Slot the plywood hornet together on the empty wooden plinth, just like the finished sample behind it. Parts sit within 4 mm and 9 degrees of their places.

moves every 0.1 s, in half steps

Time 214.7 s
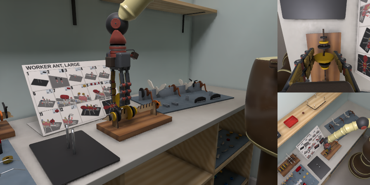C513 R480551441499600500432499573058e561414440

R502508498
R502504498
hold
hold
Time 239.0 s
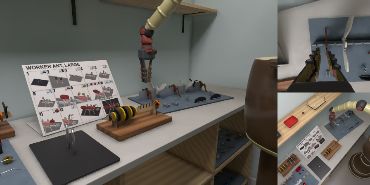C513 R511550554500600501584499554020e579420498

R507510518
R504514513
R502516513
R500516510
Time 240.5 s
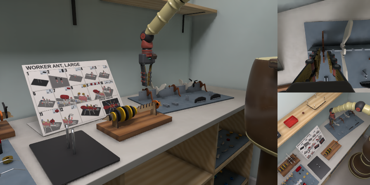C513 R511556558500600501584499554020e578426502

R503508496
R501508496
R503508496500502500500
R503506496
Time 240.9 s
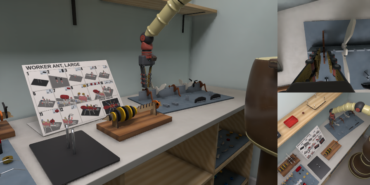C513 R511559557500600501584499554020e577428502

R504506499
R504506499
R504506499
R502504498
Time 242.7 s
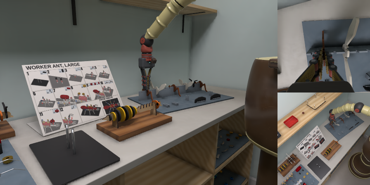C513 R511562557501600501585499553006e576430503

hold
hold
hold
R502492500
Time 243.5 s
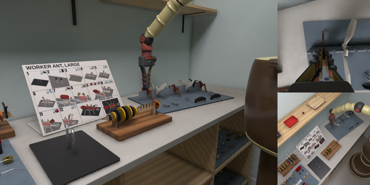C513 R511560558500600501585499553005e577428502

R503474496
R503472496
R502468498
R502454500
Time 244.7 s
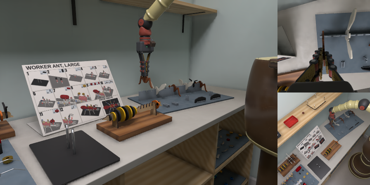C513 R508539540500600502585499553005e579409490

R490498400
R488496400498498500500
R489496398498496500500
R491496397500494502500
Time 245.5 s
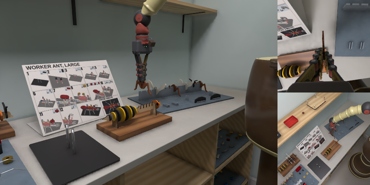C513 R503539497500600502581499559005e578400468

R498500392498490500500
R497498398498490500500
R496498402500490500500
R500500404500492500500
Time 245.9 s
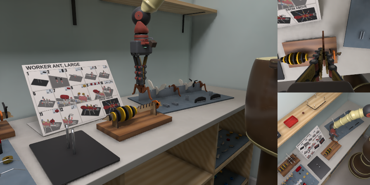C513 R502539476500600502577499564005e577398457

R503504409498492500500
R502508433498494502500
R499510461498496502500
R499514484
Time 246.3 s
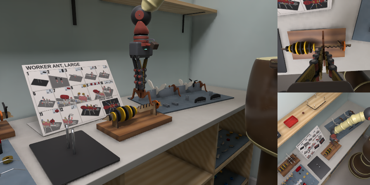C513 R502542462500600501574499568005e576398450

R498518491
R499518494
R499516496
R501512496
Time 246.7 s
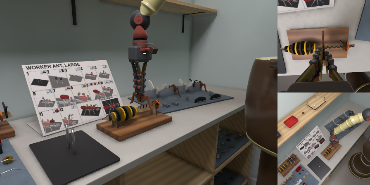C513 R501546461500600501574499568005e574401450

R502508498
R502504498
R502502498
R504500499
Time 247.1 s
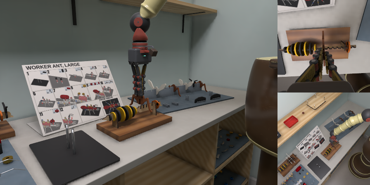C513 R501548460500600501574500568005e573402450

hold
hold
hold
hold
R502498500502498500500
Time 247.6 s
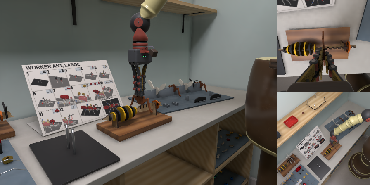C513 R501548460500600501574499568005e573402450

R502500500
R502502500500498500500
R502502500
R502502500
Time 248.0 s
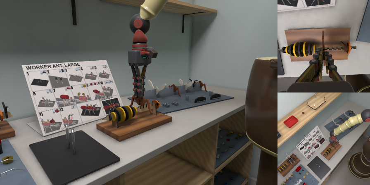C513 R501549461500600501573499569005e572403450

R502504498
R502504498
R502504498
R504504501
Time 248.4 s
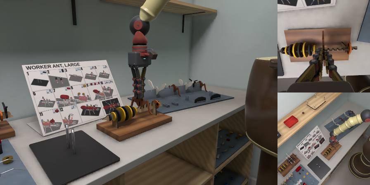C513 R501551461500600501573499569005e572404450

R504506501
R504506499
R502506498
R502506498
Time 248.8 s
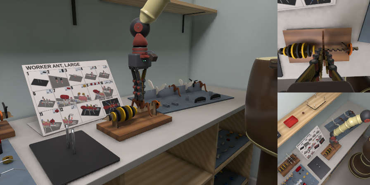C513 R501553461500600501573499569005e571405450

R502506498
R502506498
R500506498
R502506498
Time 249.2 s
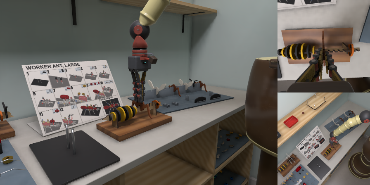C513 R500555461500600501573499569005e570406450

R502506498
R502506498
R502506498
R502504498
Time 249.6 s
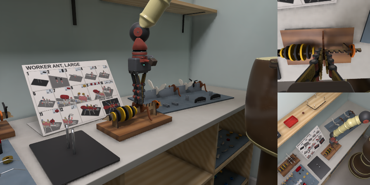C513 R500557461500600501573499569005e569408451

R504504499
R504506499
hold
R504500499
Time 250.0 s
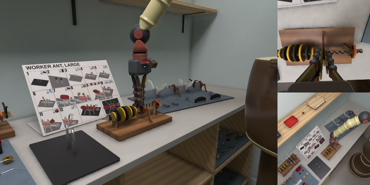C513 R501559461500600501573499569005e569409451

hold
hold
hold
R502496498500500500514
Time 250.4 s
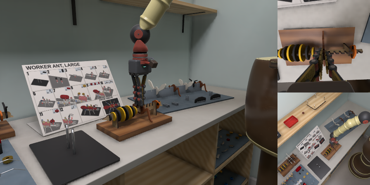C513 R501559461500600501573499569005e569409451

R502496498500500500508
hold
hold
hold
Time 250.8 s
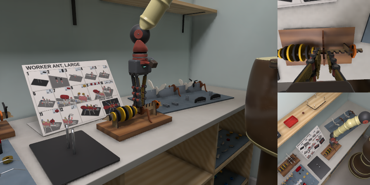C513 R501559461500600501573499569018e569409451

R502496500
hold
hold
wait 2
R502484498
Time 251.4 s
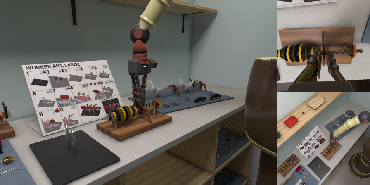C513 R501559461500600501573499569014e568409451

R502468500
R502452502
R507444505500500500506
R515442517
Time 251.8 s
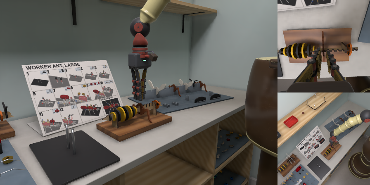C513 R501551461500600501573499569014e572404451

R529448532
R547466556500502500500
R563484575500504500500
R571496587
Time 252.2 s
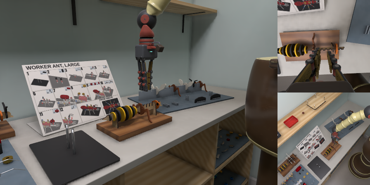C513 R509544472499600501574500568020e579397456

R571498589500504500500
R569500588
R571504587502504498500
R570504584502504498500
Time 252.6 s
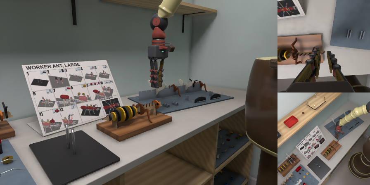C513 R523545491499600500575500566020e586394466

R570504582502504498500
R566504582502504498500
R568508580
R568508580500504500500
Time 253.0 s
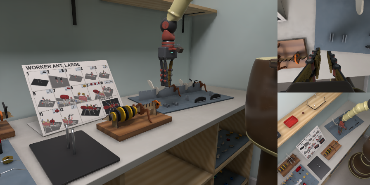C513 R537547508500600501577500564020e592393475

R568502582502504500500
R568498584502504498500
R570498584502504498500
R565500587
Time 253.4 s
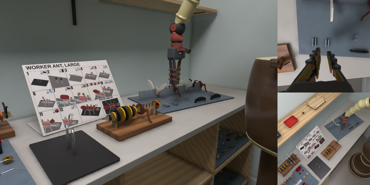C513 R551547525500600500579500562020e599394485

R558502592502504500500
R543502596502504498500
R529500597502506498500
R516498599
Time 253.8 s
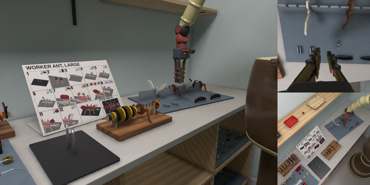C513 R560548545500600501581500559020e604397495

R510496601502504500500
R505496603500506500500
R501496604502506500500
R497496603502506500500
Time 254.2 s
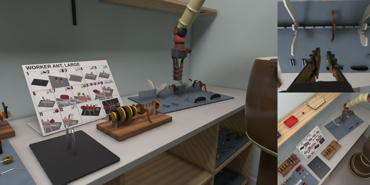C513 R561548567500600500583500556020e605405507

R494496597
R495500572502504500500
R498506542
R500512522
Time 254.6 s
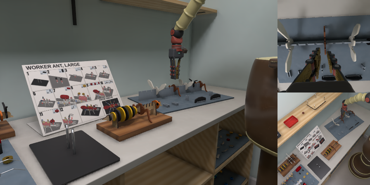C513 R559550583500600500584500554020e604413515

R499514516
R500518512
R500518508
R501514506
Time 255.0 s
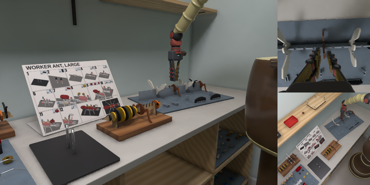C513 R559554586500600501584500554020e603417517

R501510504
R502506500
R502502500
hold
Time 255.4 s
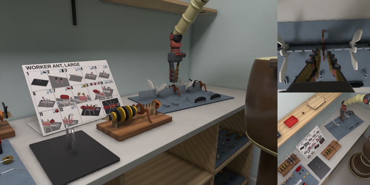C513 R559556586500600501584500554020e603419518

hold
hold
R502498498
R502502498
R502506500
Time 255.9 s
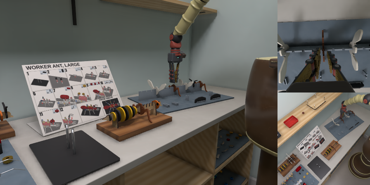C513 R559557586500600501584500554020e603419518

R502508500
R502508500
R502508498
R502508498
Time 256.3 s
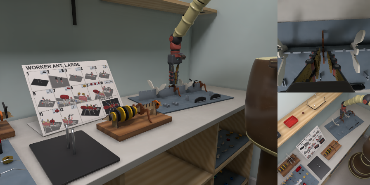C513 R559559587500600501584500554020e602421519

R502508498
R502508498
R502508498
R502506498
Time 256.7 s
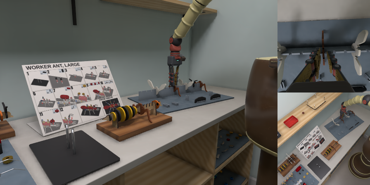C513 R558562587500600501584500554020e602423519

R502502498
R500500498
R500500498
hold
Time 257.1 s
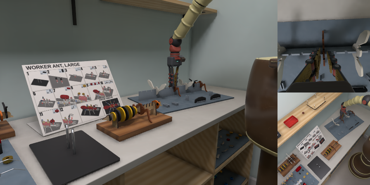C513 R558563587500600501584500554020e602424520

hold
hold
R504496499500500500480
hold
R502496498
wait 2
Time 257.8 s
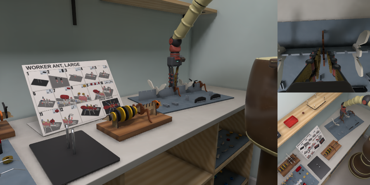C513 R558563587500600501584500554017e602424520

hold
hold
hold
hold
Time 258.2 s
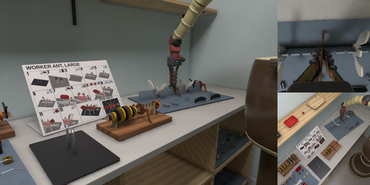C513 R558563587500600501584500554006e601424520

hold
hold
hold
R502492498
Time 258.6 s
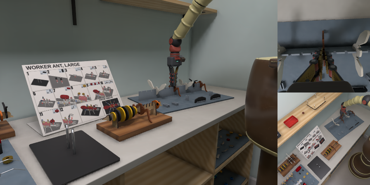C513 R558563587500600501584500554005e601424520

R502488498
R502482498
R502478498
R502474498
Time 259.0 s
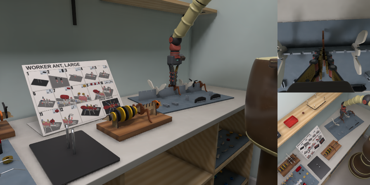C513 R558560587500600501584500554005e602422519

R502472498
R502470500
R502466498
R502454498
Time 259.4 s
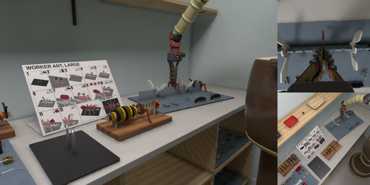C513 R558555587500600501584500554005e603418518

R501440496
R500432492
R504436478
R509452453
